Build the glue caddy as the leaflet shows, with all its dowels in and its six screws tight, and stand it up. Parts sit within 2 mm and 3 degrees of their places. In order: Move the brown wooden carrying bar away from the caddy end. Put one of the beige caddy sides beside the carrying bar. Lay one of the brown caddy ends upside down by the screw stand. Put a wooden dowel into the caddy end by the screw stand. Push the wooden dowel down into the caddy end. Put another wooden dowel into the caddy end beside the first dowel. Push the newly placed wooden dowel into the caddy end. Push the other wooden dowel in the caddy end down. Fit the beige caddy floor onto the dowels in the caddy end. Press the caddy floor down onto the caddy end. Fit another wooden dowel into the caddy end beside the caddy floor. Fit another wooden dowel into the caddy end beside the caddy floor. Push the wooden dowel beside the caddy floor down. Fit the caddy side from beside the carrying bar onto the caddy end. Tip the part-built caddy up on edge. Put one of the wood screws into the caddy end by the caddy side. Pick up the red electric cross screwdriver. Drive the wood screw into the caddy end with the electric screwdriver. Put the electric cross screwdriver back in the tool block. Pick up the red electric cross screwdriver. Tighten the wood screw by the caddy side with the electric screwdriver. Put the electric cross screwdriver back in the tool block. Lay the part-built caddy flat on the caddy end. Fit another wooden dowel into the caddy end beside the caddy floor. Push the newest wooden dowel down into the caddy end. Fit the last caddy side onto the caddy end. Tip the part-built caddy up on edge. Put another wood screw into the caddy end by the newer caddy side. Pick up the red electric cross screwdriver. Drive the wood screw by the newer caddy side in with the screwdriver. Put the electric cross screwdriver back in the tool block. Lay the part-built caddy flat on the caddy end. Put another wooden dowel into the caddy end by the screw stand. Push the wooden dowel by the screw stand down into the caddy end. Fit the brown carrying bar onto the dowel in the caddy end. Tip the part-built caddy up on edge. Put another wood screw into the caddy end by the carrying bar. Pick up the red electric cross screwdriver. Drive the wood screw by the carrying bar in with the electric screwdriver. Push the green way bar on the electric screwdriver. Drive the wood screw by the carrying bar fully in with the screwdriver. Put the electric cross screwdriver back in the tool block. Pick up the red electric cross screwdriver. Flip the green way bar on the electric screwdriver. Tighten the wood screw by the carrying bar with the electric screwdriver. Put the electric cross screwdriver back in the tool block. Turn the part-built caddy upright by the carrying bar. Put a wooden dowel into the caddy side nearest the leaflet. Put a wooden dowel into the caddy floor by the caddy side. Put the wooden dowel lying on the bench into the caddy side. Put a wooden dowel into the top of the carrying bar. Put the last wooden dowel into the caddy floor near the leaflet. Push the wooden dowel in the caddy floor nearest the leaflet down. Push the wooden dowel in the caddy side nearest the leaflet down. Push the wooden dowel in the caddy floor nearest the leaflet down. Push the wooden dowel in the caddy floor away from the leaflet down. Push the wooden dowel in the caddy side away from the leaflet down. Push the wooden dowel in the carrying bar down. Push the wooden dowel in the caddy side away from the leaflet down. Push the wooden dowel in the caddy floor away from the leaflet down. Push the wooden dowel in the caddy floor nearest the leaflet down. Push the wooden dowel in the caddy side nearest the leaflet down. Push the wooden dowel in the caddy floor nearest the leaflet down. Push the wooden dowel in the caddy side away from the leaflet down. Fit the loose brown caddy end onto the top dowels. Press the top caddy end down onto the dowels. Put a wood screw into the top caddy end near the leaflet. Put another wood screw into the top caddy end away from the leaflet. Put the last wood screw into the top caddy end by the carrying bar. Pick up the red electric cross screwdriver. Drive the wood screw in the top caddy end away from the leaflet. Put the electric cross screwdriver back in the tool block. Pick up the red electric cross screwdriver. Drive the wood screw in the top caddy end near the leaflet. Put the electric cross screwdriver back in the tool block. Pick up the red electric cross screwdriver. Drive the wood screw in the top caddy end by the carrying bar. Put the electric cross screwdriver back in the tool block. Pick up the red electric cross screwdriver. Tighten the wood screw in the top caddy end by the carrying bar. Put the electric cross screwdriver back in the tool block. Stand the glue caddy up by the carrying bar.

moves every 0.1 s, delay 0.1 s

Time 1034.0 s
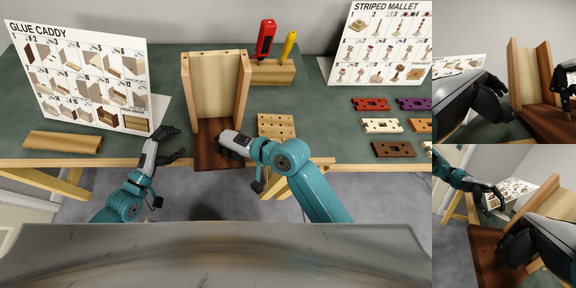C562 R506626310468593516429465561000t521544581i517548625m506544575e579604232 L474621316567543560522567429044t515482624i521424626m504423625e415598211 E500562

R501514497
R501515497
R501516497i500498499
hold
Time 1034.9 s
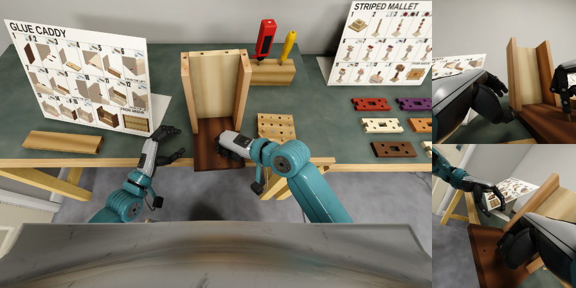C562 R506626310467593516430464561000t521544581i517549625m506544575e579604231 L474621316567543560522567429044t515482624i521424626m504423625e415598211 E500562

hold
R501518497i500497499
R501519497
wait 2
R501516498
R501512498
R501509498
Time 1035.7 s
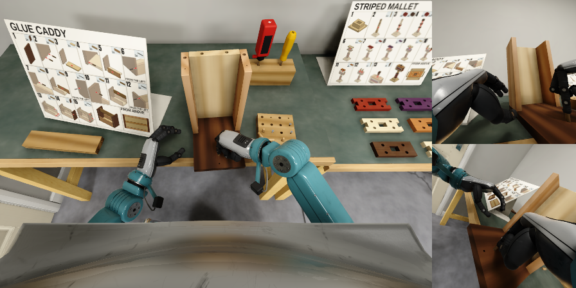C562 R506626310467593516429465561000t521544581i517548625m506544575e579604232 L474621316567543560522567429044t515482624i521424626m504423625e415598211 E500562

R500504498
R500499499
R499493500
R499489500
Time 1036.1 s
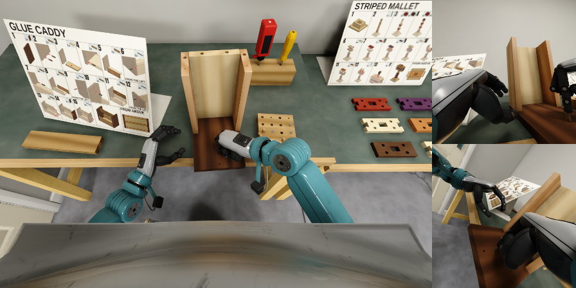C562 R507625310469594514429467562000t521544581i517547624m506544575e579604232 L474621316567543560522567429044t515482624i521424626m504423625e415598210 E500562

R500488501i500499500
R500493501i500501500
Ri500502501
R500499500i500502501
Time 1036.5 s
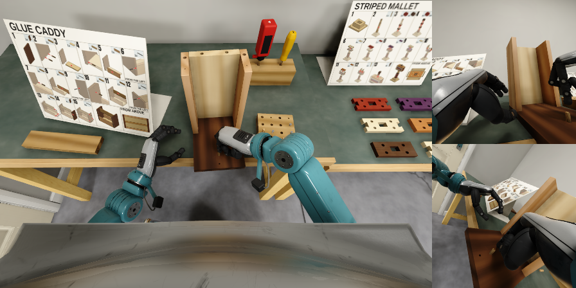C562 R506621310469594514429467562000t521544580i518545624m506544575e579604233 L474621316567543560522567429044t515482624i521424626m504423625e415598210 E500562

hold
R500499500 L499500500t500501501i500499500
R500491500 L495498499498500503500
R500482500e495500505 L490495497496499506500t500503500i500498499m500498500
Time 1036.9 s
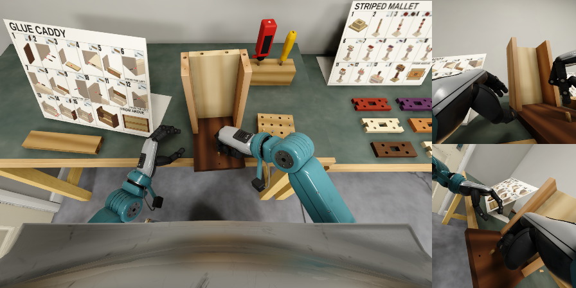C562 R506620310469594515429467562000t521544580i518547624m506544575e579604234 L473621316567545560520566428045t515483625i521423626m504423625e415597210 E500562

R500477501500499500500 L485491495494499509500t500502500i500498500
R500476502500497500500 L481489493492498512500i500498500
R501476502500495500500 L478488493492498514500t500502500i500497500m500497500
R501477500499494500500 L478488494492498514500t500502500
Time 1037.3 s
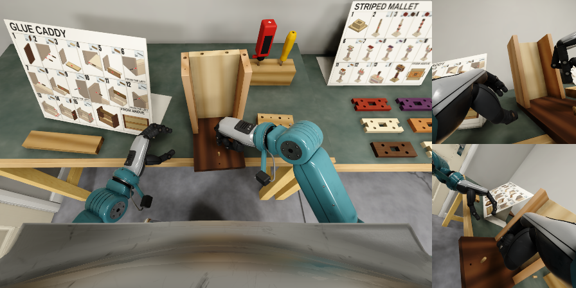C562 R508611311468594513426467559000t521544580i518548624m506544575e579605240 L466618314556561556512561422050t515485625i521421625m504421625e415595203 E500562

R499476499499494500500 L478489495491498514500t500504500i500497500m500497500
R498476500500494500500 L478489494491498514500t500503500
R499476500500493500500 L477490494491498514500t500504500i500497500m500497500
R501477501500493500500 L475492495492498514500t500502500
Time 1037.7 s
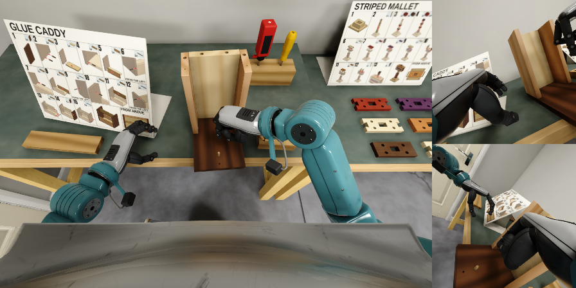C562 R507600311467594510421467551000t521544580i518548624m506544575e580603250 L456614311540578548502551414057t515489625i521417625m504418625e414593199 E500562

R501477501500494500500e498495522 L473493497492498513500t500504500i500496500m500496500
R500477501500494500500e496494522 L471494498492498513500t500502500
R499476500499494500500e497492522 L469495500492498512500t500504500i500496500m500496500
R499476500499494500500e497491523 L467496502493499512500
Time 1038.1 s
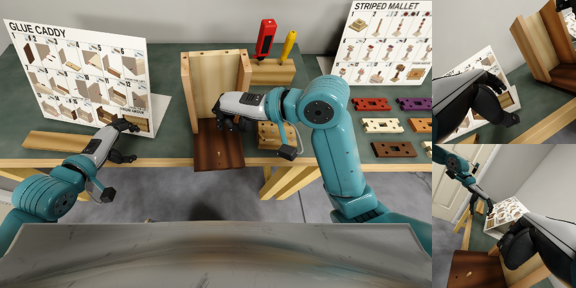C562 R506589310467594507417467544000t521544580i518548624m506544575e578599259 L442611309523589539496541409064t515492625i521413625m504414625e405588201 E500562

R500477500500493500500 L466497503493499512500t500504500i500497500m500496501
R500477500500493500500 L466498504493498512500m500497500
R500480501500495500500 L466498505493498511500t500504500i500496500m500496500
R499484501500496500500 L465499506493498511500
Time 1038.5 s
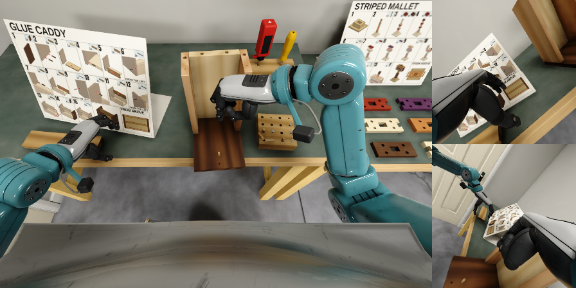C562 R506580310466594504413467537000t521544580i518548624m506544575e578596266 L428610310508595530492531405071t515496625i521411625m504410625e397585205 E500562

R499489501 L463499507492499512500t500504500i500496500m500497500
R500492501500498500500 L462499507492499512500t500503500m500497500e475480518
L463499506493498512500t500504500i500497500m500497500e478480515
L464500505493498512500t500503500i500497500m500497500e483483513
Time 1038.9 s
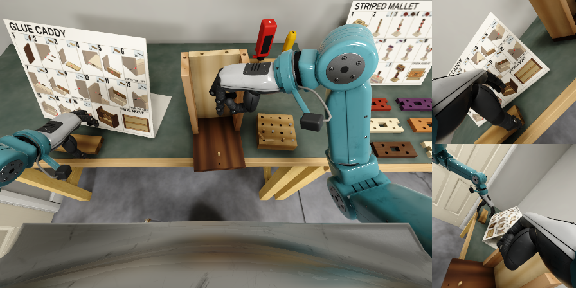C562 R506575311466594503412467534000t521544580i518548624m506544575e577593272 L410610313489598518489517402080t515501625i522406625m504406625e385575213 E500562

L465502506493498511500t500503500i500497500m500497500e486485514
L466505507493499511500t500503500i500497500m500497500
L466509509494499510500
L466511511496499508500
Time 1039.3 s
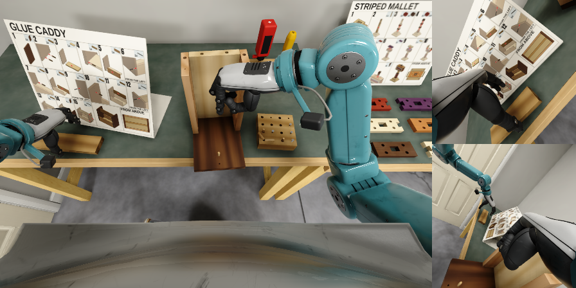C562 R506576311466594503412467534000t521544580i518548624m506544575e577593272 L396611315475596509489507401087t515505625i522402625m504402625e380570218 E500562

L467514512497499505500
L469516511498500504500
L474515511499500503500
L480514509499499502500
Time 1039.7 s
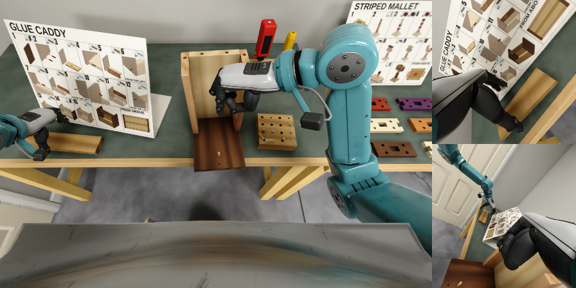C562 R506576310466594503412467534000t521544580i518548624m506544575e577593272 L381618320467594504490501401089t515505625i522402625m504402625e377567224 E500562

L486511507
L491507505499500501500
L496504502
hold
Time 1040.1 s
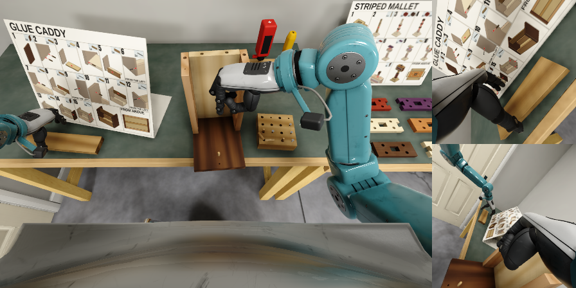C562 R506576311466594503412467534000t521544580i518548624m506544575e577593272 L376622322466594503491500400089t515505625i522402625m504402625e377568226 E500562

L500500500
hold
L500501500
L500504500t500499500
L499507500i499501500m501501500
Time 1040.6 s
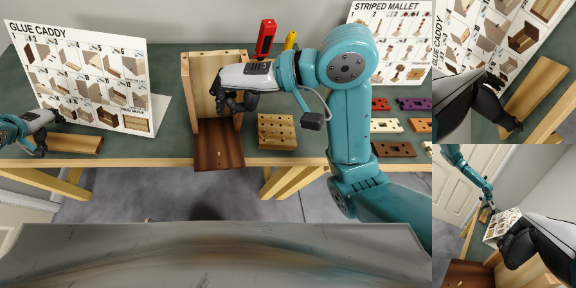C562 R506576310466594503412467534000t521544580i518548624m506544575e577593272 L376622322466594503491500400088t515505625i522402625m504402625e377568226 E500562

L499511501t500495501i499503501m501502500
L499515501t500499500i500502500m500501500
L499516500t500496500i500503500m500502500
L499516499t500489501i500507501m500504500
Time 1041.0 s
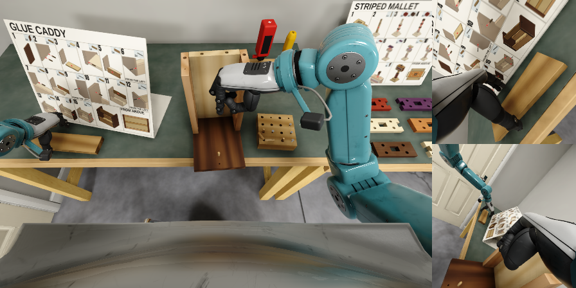C562 R506576311466594503412467534000t521544580i518548624m506544575e577593272 L376628323466594503491499400083t515502625i521405626m504403625e379571227 E500562

L499514500t501500500i500500499m500501500
L499510500t500504499i500498499m500499500
L500507501i500496499
L500505501
